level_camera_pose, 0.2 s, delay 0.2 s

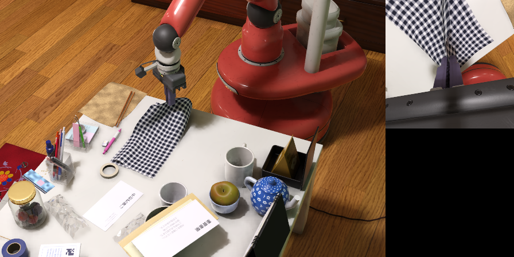R -93 1093 1259, -1 100 0, -57 0 82, 3. Camera 1188, -2 69 72, 100 2 0
R477773565499600500443500582003

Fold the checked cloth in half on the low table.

R479769561500600500436500577005
